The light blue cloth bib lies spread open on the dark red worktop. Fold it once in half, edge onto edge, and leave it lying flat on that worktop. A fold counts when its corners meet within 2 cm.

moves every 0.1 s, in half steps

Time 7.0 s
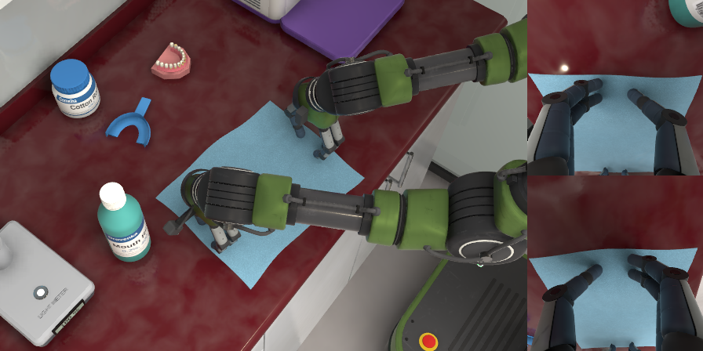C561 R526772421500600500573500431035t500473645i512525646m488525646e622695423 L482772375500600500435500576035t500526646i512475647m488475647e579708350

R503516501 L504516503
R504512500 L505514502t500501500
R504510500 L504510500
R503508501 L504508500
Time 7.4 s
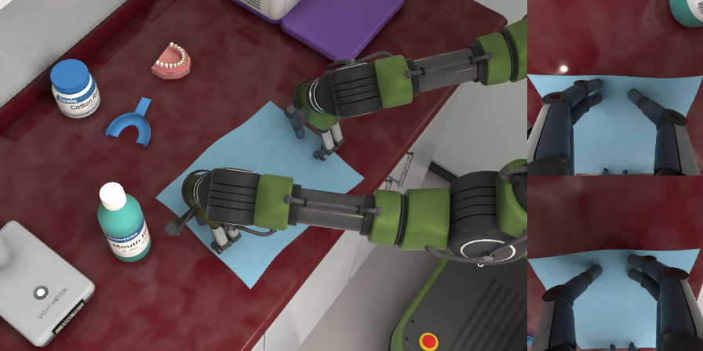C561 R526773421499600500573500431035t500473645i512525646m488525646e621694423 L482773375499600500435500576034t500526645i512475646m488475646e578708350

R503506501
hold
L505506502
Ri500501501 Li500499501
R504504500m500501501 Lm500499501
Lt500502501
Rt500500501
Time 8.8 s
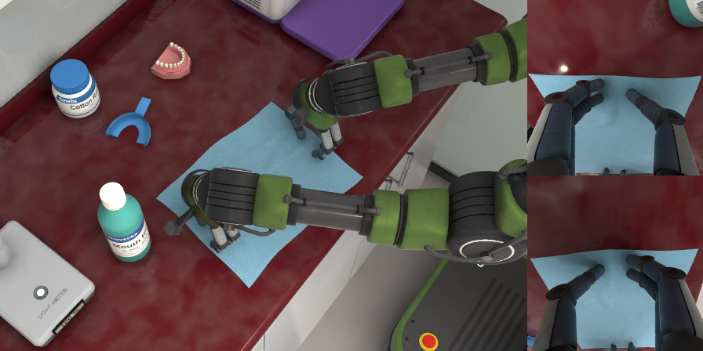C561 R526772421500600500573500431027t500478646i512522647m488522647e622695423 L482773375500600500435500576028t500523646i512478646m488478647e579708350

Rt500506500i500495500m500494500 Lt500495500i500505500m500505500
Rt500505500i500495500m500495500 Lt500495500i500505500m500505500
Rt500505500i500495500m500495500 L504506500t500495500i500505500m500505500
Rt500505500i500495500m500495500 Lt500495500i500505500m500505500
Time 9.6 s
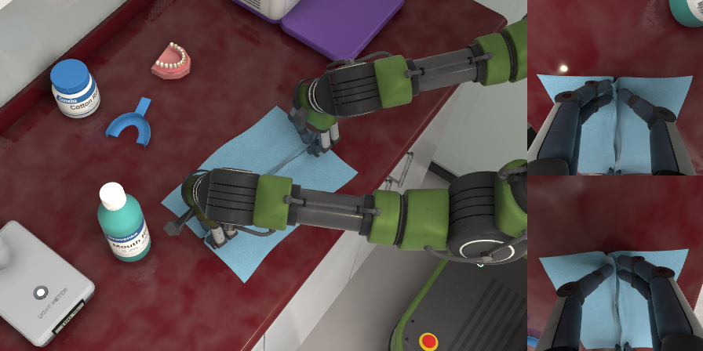C561 R526773421500600500573500431003t500490645i512511646m488510646e622695423 L482773375500600500435500576007t500512645i512489646m488489646e579708350

Rt500504500i500496500m500495500 Lt500496501i500504501m500504501
Rt500504500i500496500m500495500 L504506500t500496501i500504501m500504501
Rt500504500i500496500m500496500 Lt500496500i500504500m500504500
Rt500504500i500496500m500495500 L504506500t500495500i500505500m500506500
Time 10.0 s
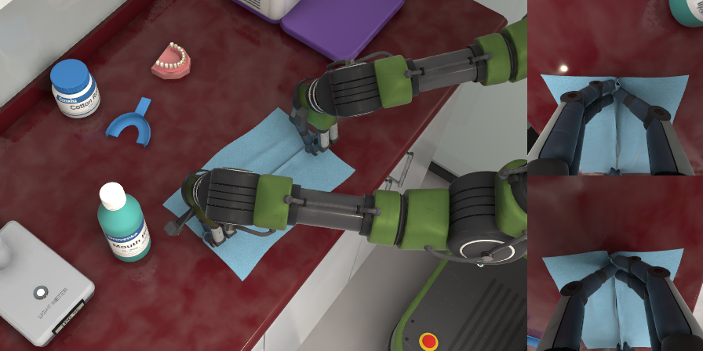C561 R526772421499600500573500432000t500494645i512507647m488506647e622695423 L482773375500600500435500576000t500508645i512493647m488493647e579708350

Rt500499500i500495500m500495500 Lt500495500i500505500m500506500
R505506502t500499500i500495500m500494500 Lt500500499i500505500m500503500
Ri500494500 L504506500t500497499i500502499m500503499
R504506503t500504499i500498499m500497499 Lt500491496i500506497m500507497
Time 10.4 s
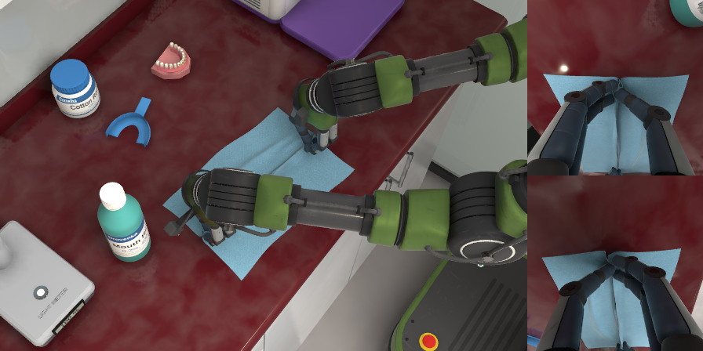C561 R526772421499600500573500432000t500491646i512504647m488503648e622695423 L482772375500600500435500576000t500508646i512495647m488494647e579708350

Rt500511496i500494497m500494497 Lt500486494i500509495m500511495
R504506503t500516493i500490495m500490494 Lt500483492i500512494m500513494
R505504502t500516492i500489494m500488494
hold
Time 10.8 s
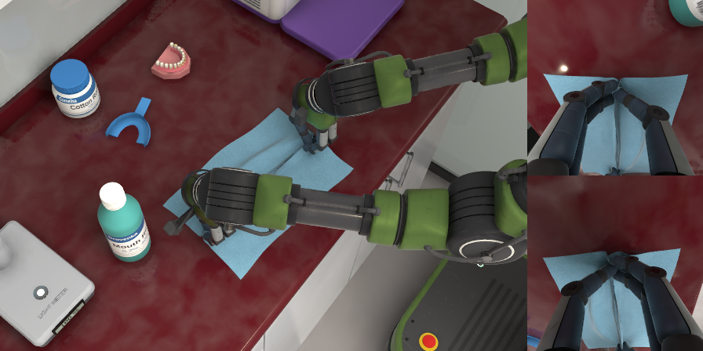C561 R526772421500600500573500431000t500494645i512504647m488502647e622695423 L482772375500600500435500576000t500506646i512495647m488495647e579708350

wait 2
R505504502
hold
R504496500 L503498498500498500500
R502484499502500499500 L503486496
R498466497 L497468495500496500500
R491446496502498499500 L492446493500496500500
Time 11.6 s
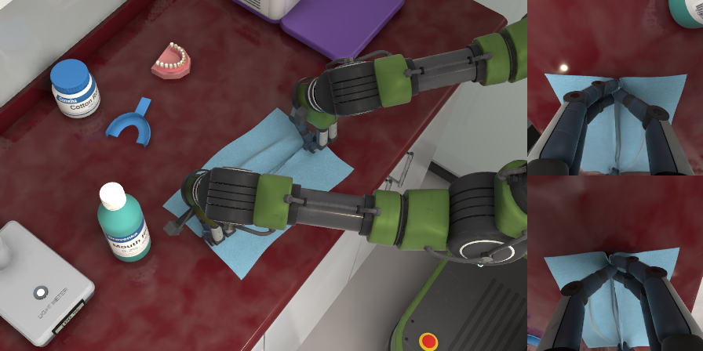C561 R526771421500600500573500432000t500494645i512505646m488501646e622695423 L482771375500600500434500575000t500506646i512495647m488495647e579708350

R485430497 L487430493500496500500
R478422501500496500500 L484422495500496500500
R472418507500496500500 L478418498500496500500
R469418510500496500500 L476416502500496500500
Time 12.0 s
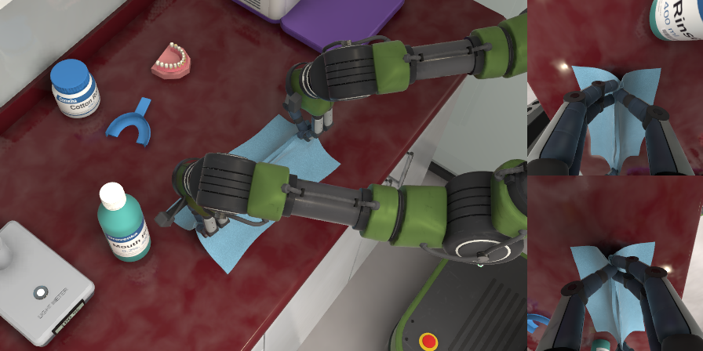C561 R522759421500600501574500433000t500494645i512505646m488501646e620694423 L479760374500600500433500574000t500506646i512495647m488495647e577708350

R468420513500496500500 L475418505499496498500
R468424516500496500500 L477424508499496498500
R472436516500496500500 L480434509500496500500
R478448514 L485448510500496500500
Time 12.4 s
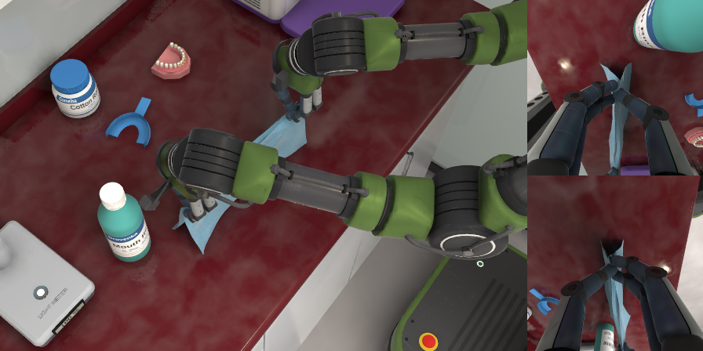C561 R517748423500600500576500434000t500494645i512505646m488501646e616690424 L475748375500600500431500572000t500506646i512495647m488495647e572705351

R488464511500498500500m500491495 L490462508
R495478507
hold
R501496502
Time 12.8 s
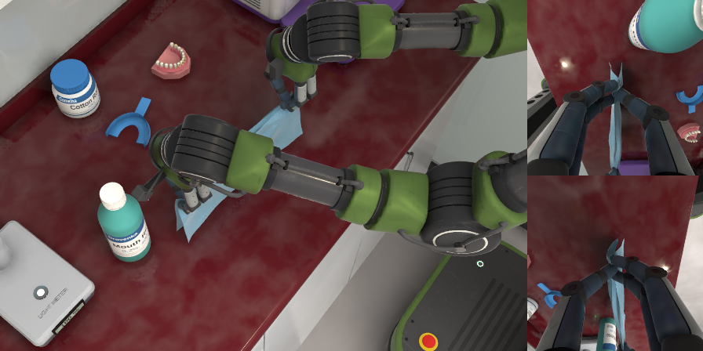C561 R515743424500600500576500435000t500494645i512505646m488500646e614689424 L473744376500600500430500572000t500506646i512495647m488495647e570704351

hold
hold
hold
hold
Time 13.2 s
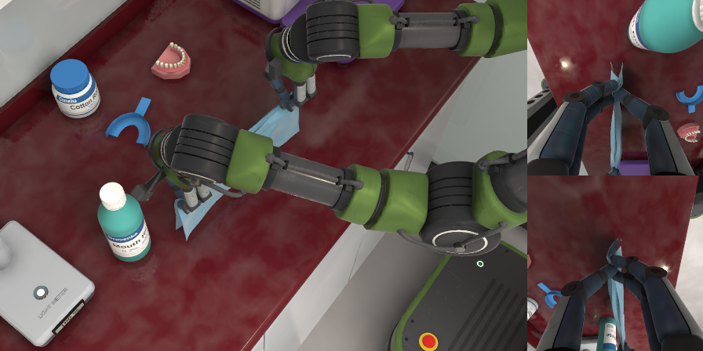C561 R514743424500600500576500435000t500494645i512505646m488500646e614688424 L473744376500600500430500572000t500506646i512495647m488495647e570704351

hold
hold
hold
hold
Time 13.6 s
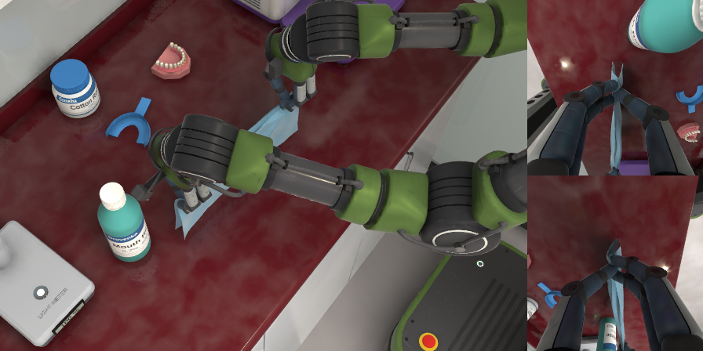C561 R514743424500600500576500435000t500494645i512505646m488500646e614688424 L473744376500600500430500572000t500506646i512495647m488495647e570704351

hold
R510504494 L510504494501500502500
R519512485502498503500 L517512486502500503500
R532524475503498505500 L530522476504502507500
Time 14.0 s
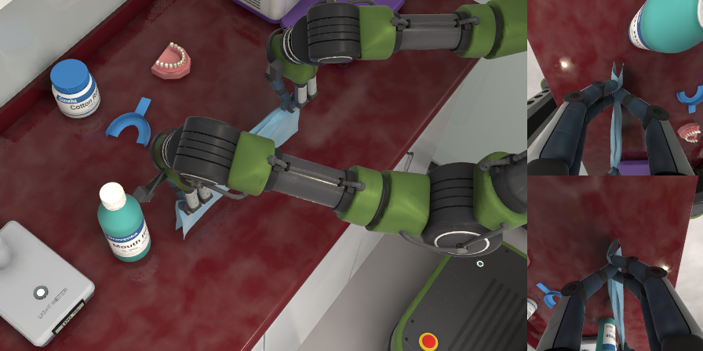C561 R515744423500600501576500435000t500494645i512505646m488500646e615689424 L474744375500600501430499572000t500506646i512495647m488495647e571705351

R543530467504498507500 L542530465505502509500
R555534458507500508500 L554532456507500508500
R560536451508500510500 L560534451508500510500
R563538449508500510500 L563536449508500510500
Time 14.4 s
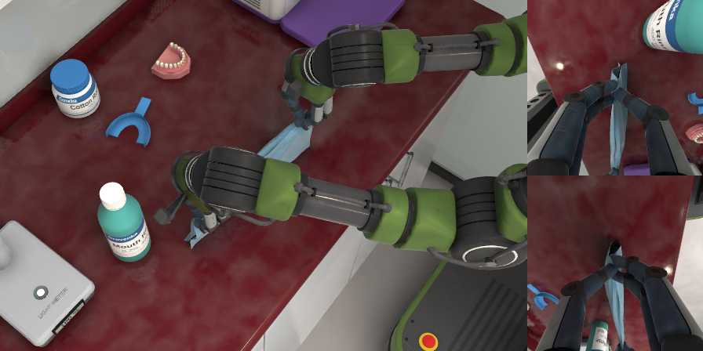C561 R522749417496600504576506436000t500494645i512505646m488500646e623696421 L481749369495600504431494572000t500506646i512495647m488495647e581709348

R563540449508500510500 L563540449508500510500
R562546452508500510500 L560546451508500510500
R559550454508500510500 L559550454508500510500
R555556456508500510500 L555556456508500510500
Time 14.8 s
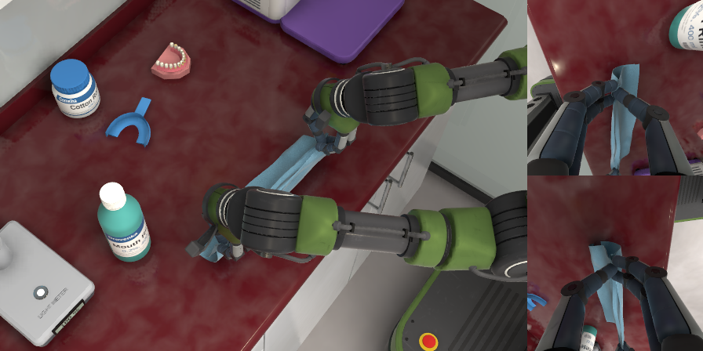C561 R532756409490599508576512436000t500494645i512505646m488500646e633702419 L490757362490599508431487571000t500506646i512495647m488495647e594712345

R552558457508500510500 L554558456507500508500
R551556460507500508500 L548556459507500508500
R547550465507500508500 L546550463507500508500
R541538470506500506500 L540538469
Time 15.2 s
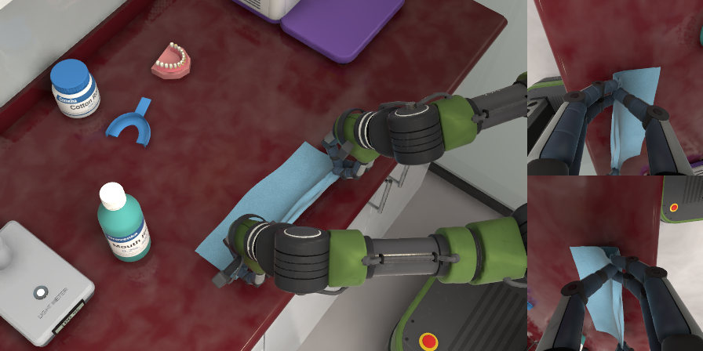C561 R539765403486598512575519437000t500494645i512505646m488500646e640705418 L498766355486598512432481571000t500506646i512495647m488495647e604714344

R532528475505500504500 L532526475503500505500
R522516486 L522514486
hold
L505502497
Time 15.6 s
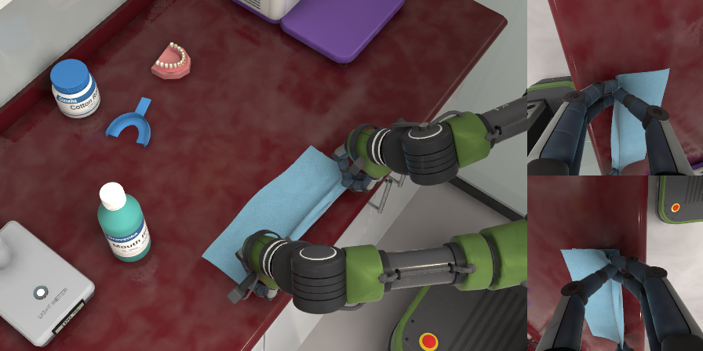C561 R543769400484598514575521437000t500494645i512505646m488500646e643706417 L502769352484598514432479571000t500506646i512495647m488495647e608714345

R504500500
hold
hold
R503498498501500502500i500489495 L504498500501500502500t500485493i500511495
Rt500504497i500498498m500501499 L504498500503498501500t500495496i500502497m500503497
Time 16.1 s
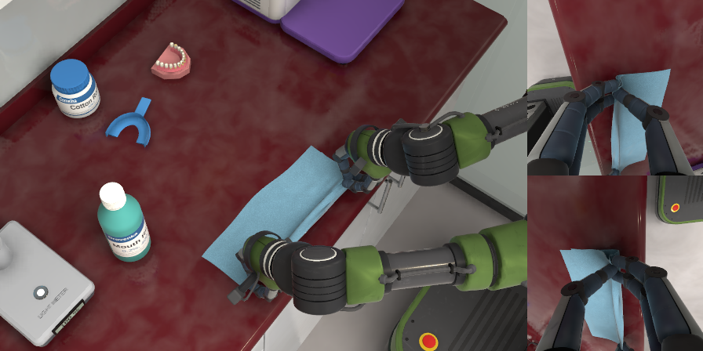C561 R543769400484598514575521437000t500494645i512505646m488500646e643706417 L502769352483598514433479571000t500506646i512495647m488495647e608714345

Rt500485500i500515500m500514500 Lt500514500i500486500m500485500
Rt500473501i500525500m500526501 Lt500526500i500475500m500477500
Rt500473501m500523501 Lt500527501m500477501
Ri500518500m500522500 Li500482500m500482500
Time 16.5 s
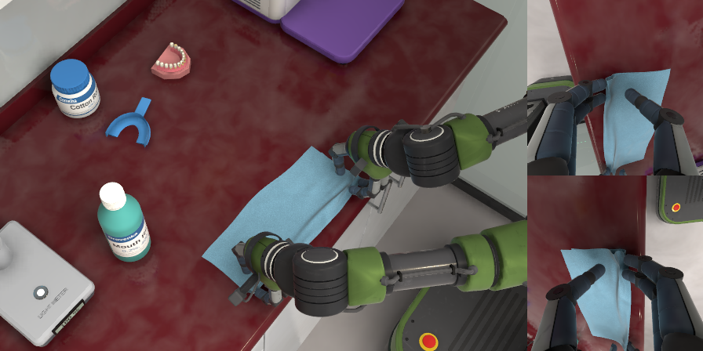C561 R543769400483598514575522437032t500473646i512524647m488520647e643706417 L502769352483598515432478570034t500527646i512476647m488476647e609714345

R503496498t500493500m500513500 L503494498
R505492497 L505490497t500502500
R505480497497502499500m500503500 L505480497497500499500
R503468501496502497500 L504466500496500497500
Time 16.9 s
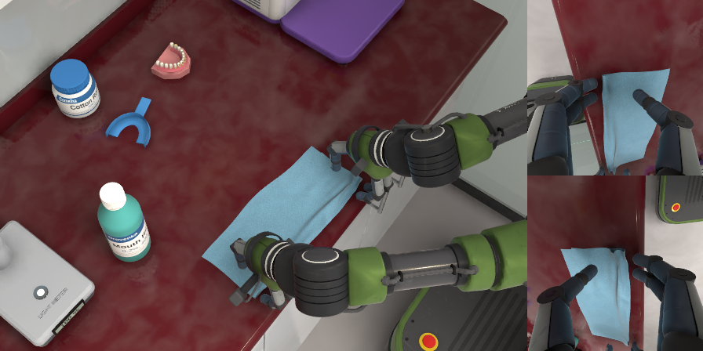C561 R544768399483598514575522437050t500466646i512533646m488533647e644706417 L502768351483598514432478570050t500534645i512467646m488467647e609714345

R497446506493500492500 L498446505493500492500
R491428512491500489500 L490426510491500489500
R483406519487500484500 L482406517488500486500
R476396523486500483500 L476396523486500483500
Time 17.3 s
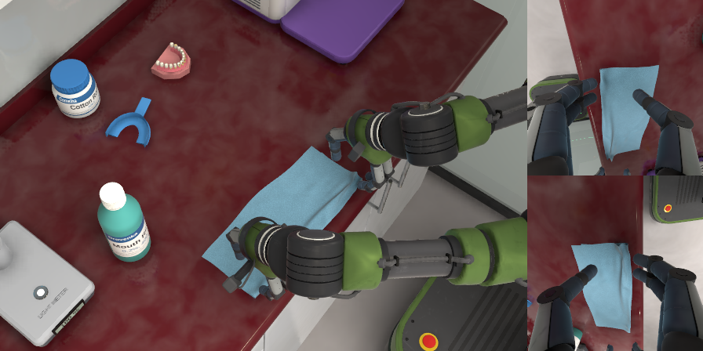C561 R542759400489599510575515436050t500466646i512533646m488533646e642705417 L501758353488599510431485571050t500534645i512467646m488467647e605714344

R472394524484500484500 L473394526486500483500
R473404526487500484500 L473402526486500483500
R478422522489500488500 L479422521489500488500
R485444518492500490500 L485444515492500490500
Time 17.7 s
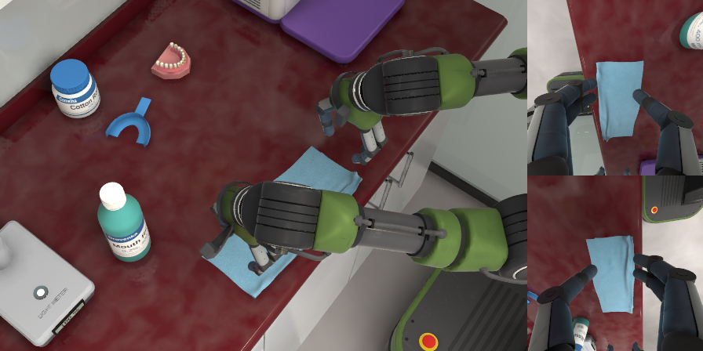C561 R538743404497600502576504435050t500466646i512533646m488533646e634702418 L496743356497600502430496572050t500534645i512467646m488467647e593712345

R494466510 L493466508
L498482505498500497500
hold
hold
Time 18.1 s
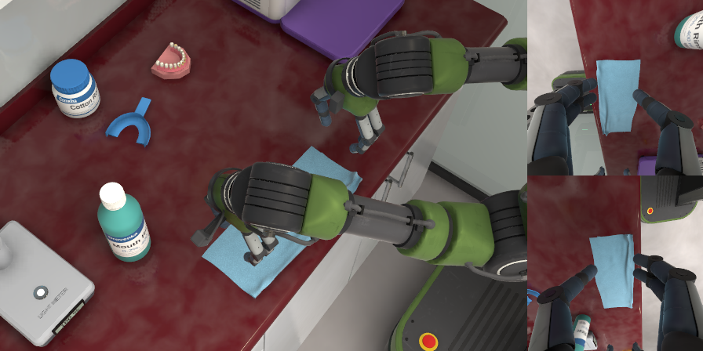C561 R537739405500600500576500435050t500466646i512533646m488533646e632701419 L495739357500600501430499572050t500534645i512467646m488467647e590712345

hold
L503498501
R503502501t500504500i500496500m500496500
R505514497t500512500i500488500m500488500
R510528494500498500500t500512500
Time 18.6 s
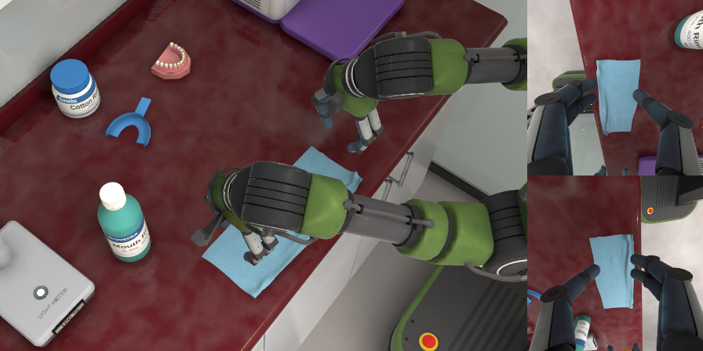C561 R537740405500600500576500435037t500473646i512527646m488527647e632701419 L495739357500600501430500572050t500534645i512467646m488467647e590711345

R517550490t500511500i500489500m500489500
R524568489500496500500t500504499i500498500m500497500
R527582487t500503500i500498500m500498500
R529588486498496501500t500504499i500498500m500498500
